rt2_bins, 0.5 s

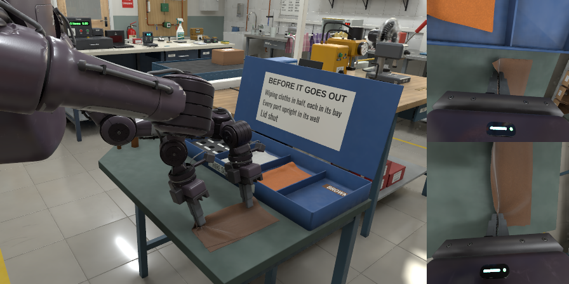R 425 113 25, 30 -14 -94, 35 -91 25, 2. L 583 166 23, 15 -20 -97, 34 -91 24, 2. Base. Camera 231 -634 562, 27 89 -37, 96 -28 3

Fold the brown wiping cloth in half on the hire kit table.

0 127 127 127 127 131 128 221 127 130 129 129 127 130 217 128 128 128
